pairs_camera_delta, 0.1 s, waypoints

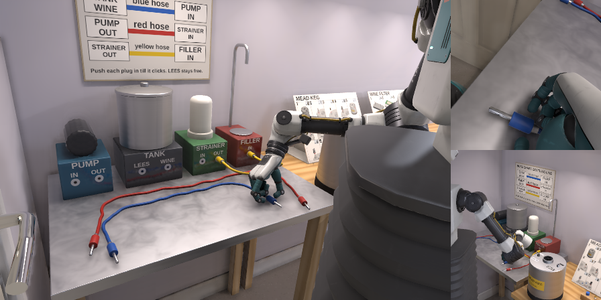R 129 151 845, 15 98 9, -84 17 -51, 20, tips 16 22 106, 17 71 108, 6 44 74, -10 40 66, -21 39 59. Base. Camera 433, 6 -93 -35

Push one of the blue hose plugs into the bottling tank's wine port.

position x=+0 y=+2 z=+0 grip=-2 thumb thumb_x=+1 thumb_y=+2 thumb_z=+0 index index_x=+0 index_y=-3 index_z=+0 middle middle_x=+0 middle_y=+1 middle_z=-1 ring ring_x=+0 ring_y=+0 ring_z=+0 little little_x=+1 little_y=+0 little_z=+0
